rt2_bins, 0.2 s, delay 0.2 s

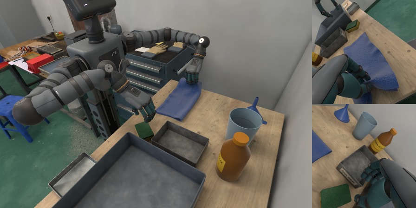R 396 -125 153, 0 0 -100, 97 26 0, 40, tips 15 19 124, 21 74 125, 4 74 125, -13 75 121, -28 77 109. L 398 296 64, 0 0 -100, 2 100 0, 4, tips 16 -35 126, 22 -54 127, 3 -54 125, -13 -47 121, -28 -49 109. Camera 741 -482 628, -46 60 -65, 82 57 -6

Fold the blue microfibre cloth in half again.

0 128 128 128 128 128 128 147 128 128 128 128 128 128 128 128 128 128 128 128 128 128 128 128 106 143 128 128 128 255 128 128 128 128 128 128 128 128 128 128 128 128 128 128 128
